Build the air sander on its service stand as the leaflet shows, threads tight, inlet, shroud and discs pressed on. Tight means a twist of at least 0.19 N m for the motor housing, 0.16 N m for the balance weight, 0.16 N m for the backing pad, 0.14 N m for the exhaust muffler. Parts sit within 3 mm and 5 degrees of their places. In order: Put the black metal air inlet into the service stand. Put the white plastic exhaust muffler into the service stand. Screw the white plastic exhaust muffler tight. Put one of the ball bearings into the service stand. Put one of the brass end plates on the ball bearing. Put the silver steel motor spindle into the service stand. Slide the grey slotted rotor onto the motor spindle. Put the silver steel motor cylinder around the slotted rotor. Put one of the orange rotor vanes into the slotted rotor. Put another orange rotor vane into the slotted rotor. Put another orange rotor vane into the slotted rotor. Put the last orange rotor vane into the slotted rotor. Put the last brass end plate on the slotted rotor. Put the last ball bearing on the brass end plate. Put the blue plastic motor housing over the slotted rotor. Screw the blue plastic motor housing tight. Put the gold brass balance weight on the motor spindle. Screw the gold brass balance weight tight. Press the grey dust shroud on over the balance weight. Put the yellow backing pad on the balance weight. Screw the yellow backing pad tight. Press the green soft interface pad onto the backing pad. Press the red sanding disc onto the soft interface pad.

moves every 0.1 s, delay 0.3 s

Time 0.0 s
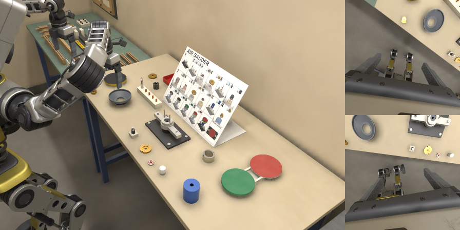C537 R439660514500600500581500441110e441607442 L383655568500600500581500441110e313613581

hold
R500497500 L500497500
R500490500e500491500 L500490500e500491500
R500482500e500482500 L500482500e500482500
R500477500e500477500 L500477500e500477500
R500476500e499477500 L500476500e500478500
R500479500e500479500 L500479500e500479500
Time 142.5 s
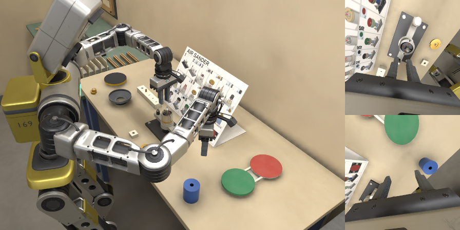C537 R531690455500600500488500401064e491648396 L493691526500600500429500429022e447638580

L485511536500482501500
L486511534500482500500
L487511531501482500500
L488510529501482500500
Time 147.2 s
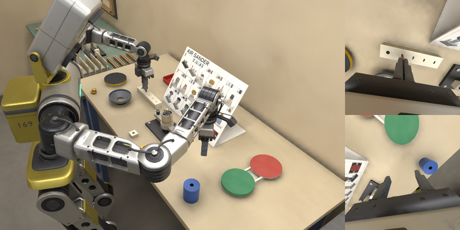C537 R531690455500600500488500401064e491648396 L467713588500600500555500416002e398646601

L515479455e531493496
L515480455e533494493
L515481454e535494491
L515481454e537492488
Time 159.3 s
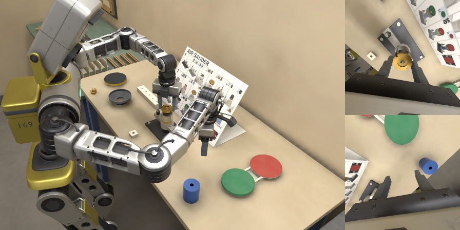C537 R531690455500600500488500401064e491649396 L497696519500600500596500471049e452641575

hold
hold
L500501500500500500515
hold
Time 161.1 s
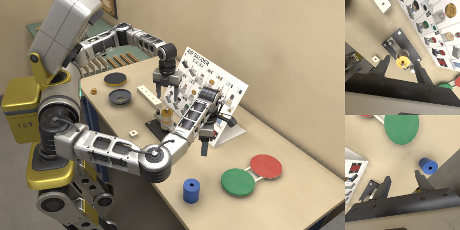C537 R531690455500600500488500401064e491648396 L497686529500600500596500471064e447637580

L501494531500500500500
L501496521
L500498510
hold
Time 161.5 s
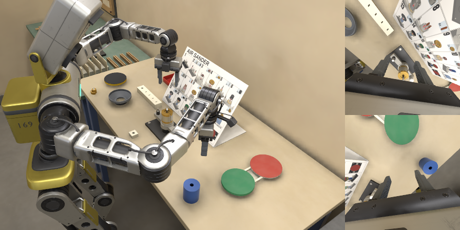C537 R531690455500600500488500401064e491649396 L498682549500600500596500471064e437636588

L500500500
hold
hold
B501500495
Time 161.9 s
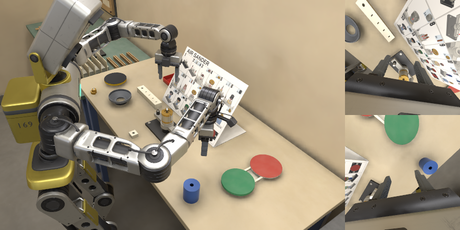C537 R531690455500600500488500401064e491649396 L498681555500600500596500471064e435636589

B501500487
B502500477
R500500499 L500500499 B503500468
L501500499 B504500459
B504500451
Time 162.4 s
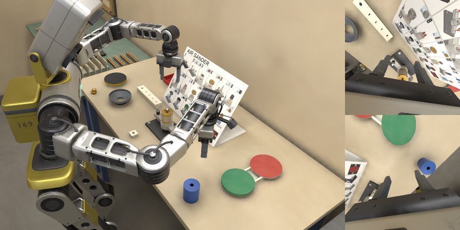C537 R531690451500600500485500401064e490649395 L500681552500600500595500468064e438636588

R500500499 L500500499 B505500443
B506499437
R500500499 L500500499 B506499431
B506499427
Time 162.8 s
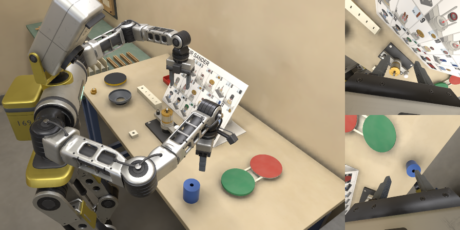C537 R529690434500600500472500404064e482649384 L512681538500600500590500456064e453636583

L500500499 B507500423
B508500420
B508500418
B507499418
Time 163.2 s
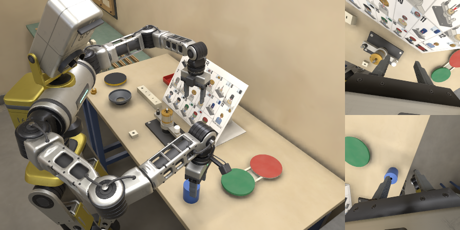C537 R521690406500600500453500412064e465649368 L526681512500600500579500438064e477636569

R499500499 B507499419
B507499421
B507500424
B506500428
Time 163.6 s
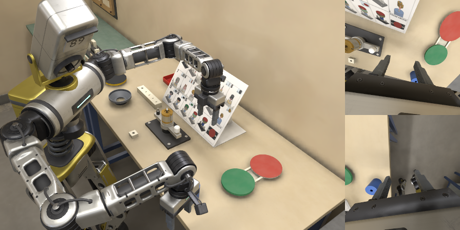C537 R502690375500600500430500428064e435649352 L536681475500600500559500419064e507636540

R500500501 B506500432
B506499438
B505499446
R501500500 L500500501 B504500454
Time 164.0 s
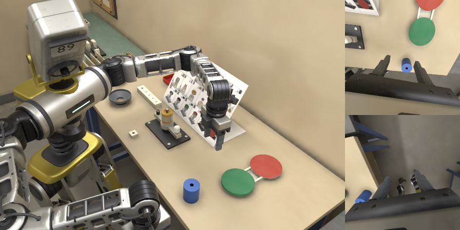C537 R482690354500600500416500445064e411649347 L537681444500600500540500408064e523636514

B503500462
B503500470
L501500500 B502500479
R501500500 B501500489
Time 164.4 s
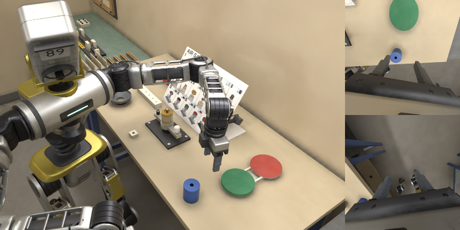C537 R468691344500600500410500457064e398649346 L534681426500600500527500404064e528636499

L501500502 B497500497
B486500499
R500499501 B471500497
B458500495
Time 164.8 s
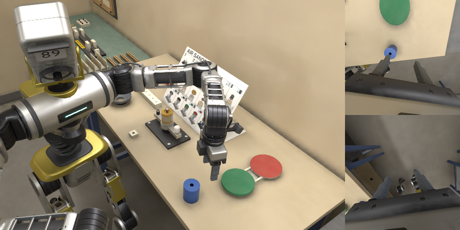C537 R462691340500600500408500462064e391649346 L532681419500600500522500402064e531636490

B448500494
B442501493
B440501493
B443501493
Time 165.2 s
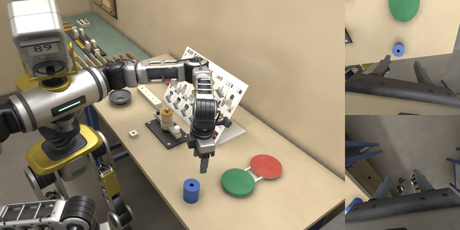C537 R449690352500600500407500463064e378649359 L520681430500600500521500402064e520636501

B450500494
B461500495
B475500497
B489500499
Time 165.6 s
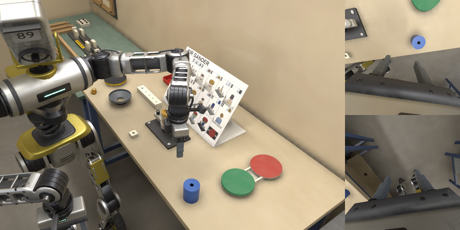C537 R430690370500600500407500464064e360649378 L503680446500600500519500402064e504636517

B499500506
B502500518
B501500533
R501500502 B499500546
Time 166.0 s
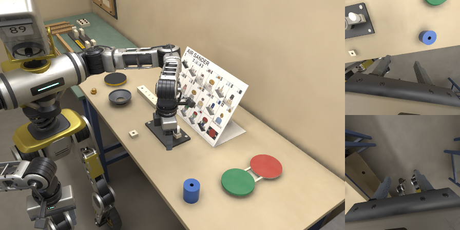C537 R426690375500600500407500464064e355649383 L499681451500600500519500402064e500636523

R501500502500499500500 L500500502 B499500557
B499500565
R501500500 B500500570
B500500573
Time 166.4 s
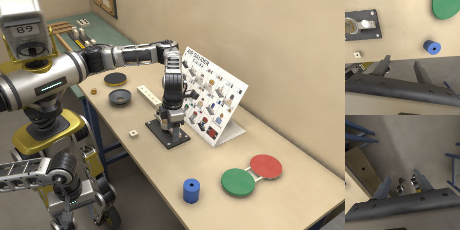C537 R442690382500600500412500452064e371649381 L504681467500600500531500405064e496636538

B500500574
B500500571
B500500565
B500500556
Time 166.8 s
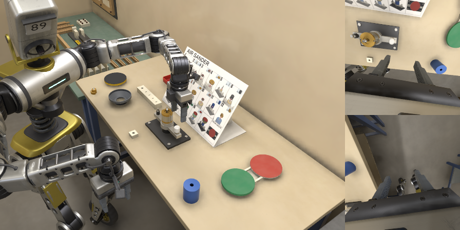C537 R464691397500600500423500436064e391649382 L509681492500600500549500413064e489636557

B500500546
B500500533
R499500499 B500500519
L500500499
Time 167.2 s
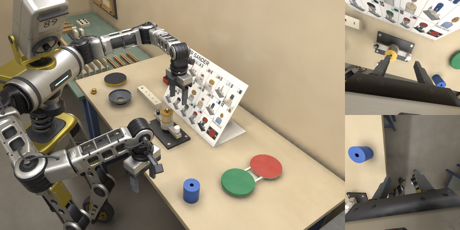C537 R482690415500600500436500423064e414649387 L508681517500600500564500423064e476636578

R499500498500501500500 L500500498
hold
hold
hold
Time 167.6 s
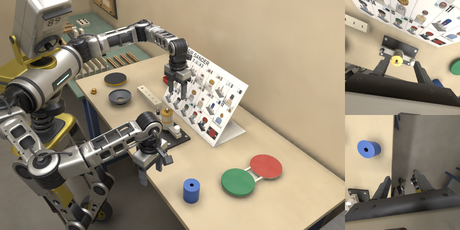C537 R485690420500600500439500420064e421649390 L507681523500600500568500426064e471636584

L500495508499498501482
L500490517499495501500
L500483527498491502500
L500479534497487503500
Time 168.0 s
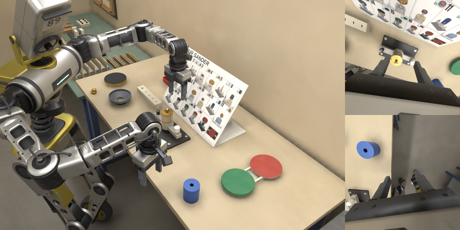C537 R485690420500600500439500421064e421649390 L507680524499600500568500427047e470636585

L501479536496485503500
L502481535495484503500
L503480537495483503500
L503479540495483503500
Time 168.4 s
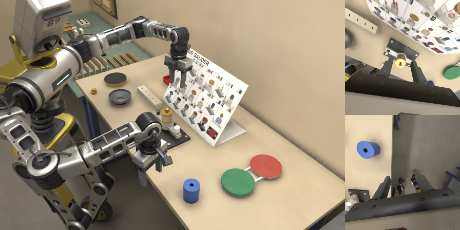C537 R485690420500600500439500421064e421649390 L507672538496600495580500440046e465635594

L504480541495484503500
L506482542496484502500
L507484543496483502500
L507485543495483501500e487497512
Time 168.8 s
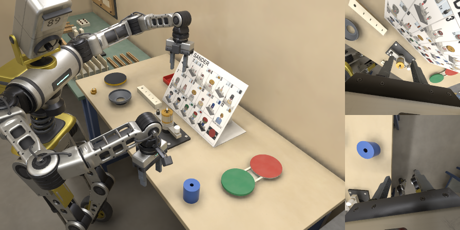C537 R485690420500600500439500421064e421649390 L509663554494599485592500462046e458635603

L507487544495484501500e487497511
L507490545495484501500e489499509
L508494545495484500500e490500508
L509497545495484500500
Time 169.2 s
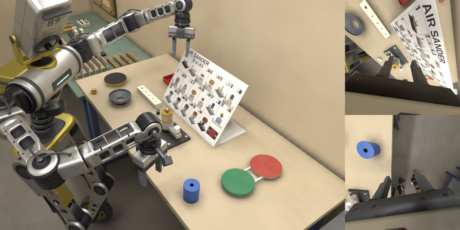C537 R485690420500600500439500421064e421649390 L511657571497597478599500483046e453634607

L509500545495484500500
L510505545495483499500
L512512542495483498500
L513518538495483498500
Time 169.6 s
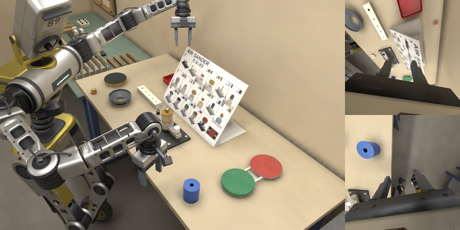C537 R485690420500600500439500421064e421649390 L515655590502595470600500507046e449634610

L515525532495482498500
L517531525495482498500
L518536517495483497500
L520538510495483497500
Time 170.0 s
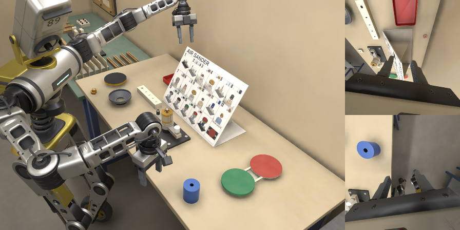C537 R485690420500600500439500421064e421649390 L520661608512592464595500532046e448635611

L522540504495483496500
L524540499496483496500
L524540496496483496500
L524539494496483496500
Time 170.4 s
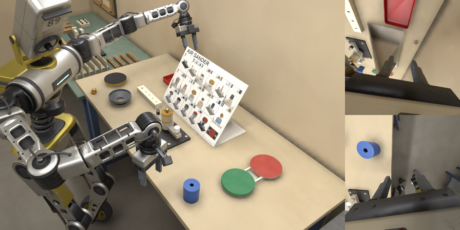C537 R485690420500600500439500421064e421649390 L529679614527588461581500558046e447641612

L523535493496482495500
L522531492496482495500e498505501
L521530491497483495500
L523531491497483494500
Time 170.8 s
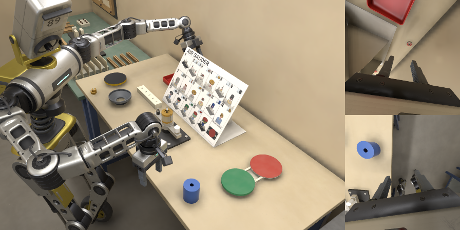C537 R485690420500600500439500421064e421649390 L539695613542584465564500577046e447647612

L523532490497484495500
L522530491498486496500
L517523492499490497500
L511515495499494498500
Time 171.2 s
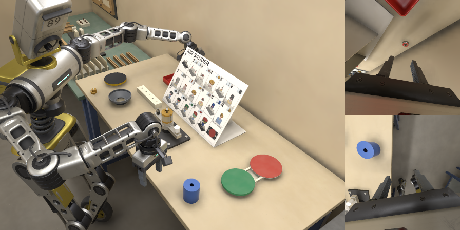C537 R485690420500600500439500421064e421649390 L548707610554579473545500589046e448649611

L505507498
L502502499500499499500
hold
hold
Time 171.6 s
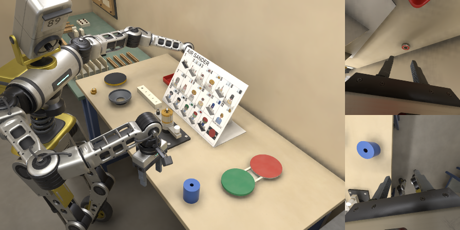C537 R485690420500600500439500421064e421649390 L554716607560577479533501595046e453653607

hold
L500500500
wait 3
L500506501500499500500
L500512501
L501518501500498500500
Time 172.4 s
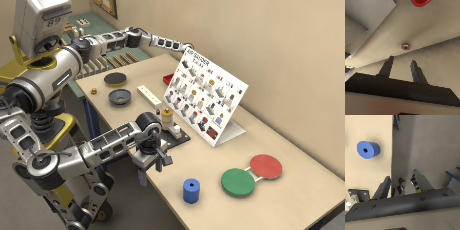C537 R485690420500600500439500421064e421649390 L554716607561576479532500595046e453653607

L501520501500497500500
L501518501
L500513501
L500507500
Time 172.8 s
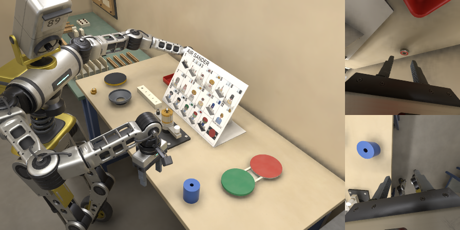C537 R485690420500600500439500421064e421649390 L555722608561577481530500595046e453656606

hold
hold
hold
hold
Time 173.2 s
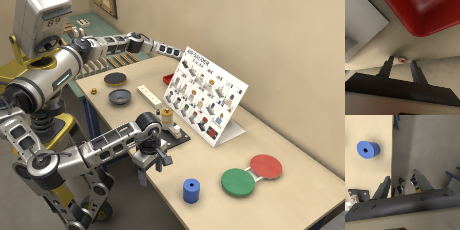C537 R485690420500600500439500421064e421649390 L555726608562576481529500596046e455659604

hold
L501499499
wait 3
L500500500500500500460
L500500500500500500460
L500500500500500500471
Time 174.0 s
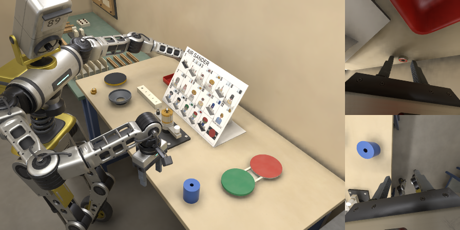C537 R485690420500600500439500421064e421649390 L555726608562576481529500596046e455659604

hold
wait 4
L496491500500503500500
L492481500500506501500
L486470502500510501500
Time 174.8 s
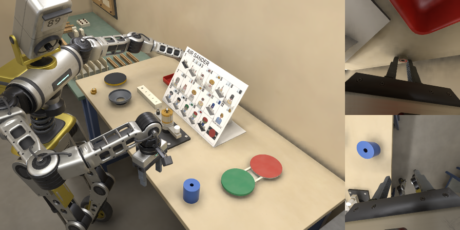C537 R485690420500600500439500421064e421649390 L555726608562576481529500596024e455659604

L482463502500515500500
L479458504500517500500
L479455504500518501500
L480454504500517501500
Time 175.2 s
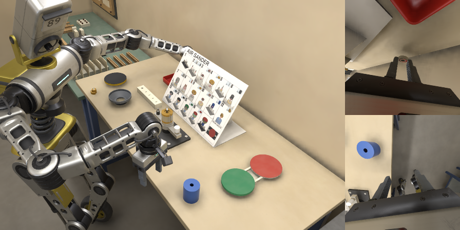C537 R485690420500600500439500421064e421649390 L551717608559577475539500592024e449653610

L481453503500515501500
L483452502500514500500
L486452500500513500500
L491452496500511501500e506487497
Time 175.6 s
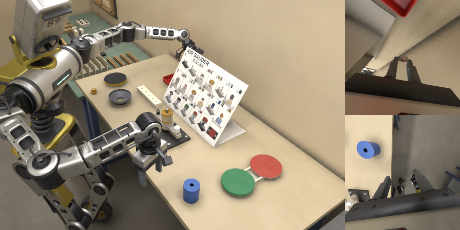C537 R485690420500600500439500421064e421649390 L543700610551577463559500581024e445649613

L496452490500510501500e512486492
L503456480500509500500e517487488
L509462472500508500500e520488485
L512465466500508500500
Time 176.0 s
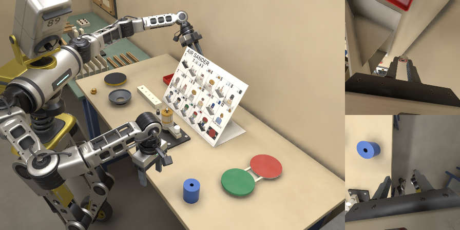C537 R485690420500600500439500421064e421648390 L537677609542578454574500567024e446642613

L511469462500508500500
L504472460500508500500
L496475459500507500500
L485482458500507500500
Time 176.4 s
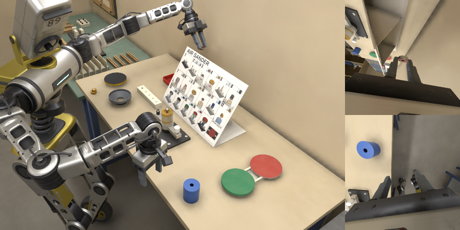C537 R485690420500600500439500421064e421649390 L540662599537578449581500559024e452638608

L477491457500507500500
L474502458500506501500
L474511458499506501500
L475518460499505501500e484507512
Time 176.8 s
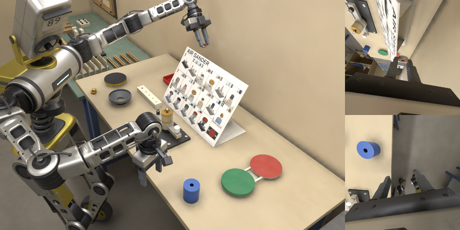C537 R485690420500600500439500421064e421649390 L537651579531578446588499548024e453636607

L475522461499505500500e487504510
L476524462500505500500
L476525462500505500500
L477526463499505500500
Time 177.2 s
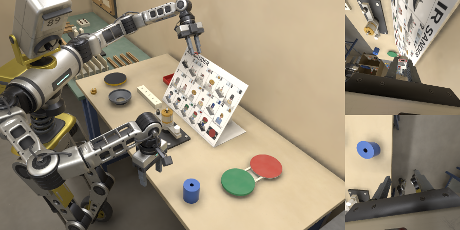C537 R485690420500600500439500421064e421649390 L527655563526579444591500542024e448639611

L476526463499505500500
L476526464499505500500
L476526464499504500500
L477527464499504500500
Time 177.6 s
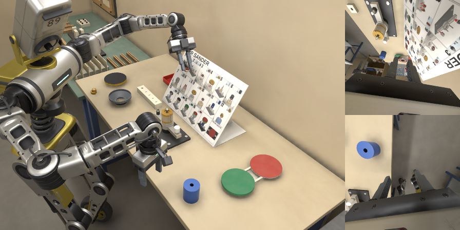C537 R485690420500600500439500421064e421649390 L517666546522578442594499535024e445641614

L477527465499505500500
L478526467498505500500
L479524470498504500500
L484518478499503500500
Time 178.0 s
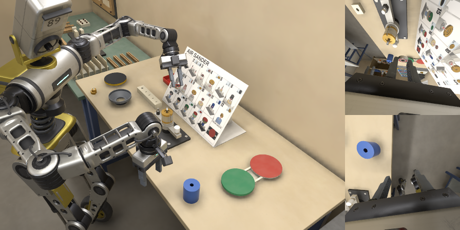C537 R485690420500600500439500421064e421649390 L507677531519578440596500529024e445643614

L490512485
L495506493
hold
hold
